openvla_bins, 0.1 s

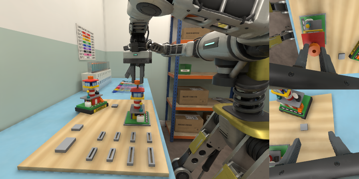R -44 -84 780, -50 85 15, -9 -22 97, 66. L 12 -38 568, 0 98 22, -93 -8 37, 26. Base. Camera 274, 0 -98 -22

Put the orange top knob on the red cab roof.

128 128 128 128 128 128 154 128 129 128 128 128 128 0 128 128 128
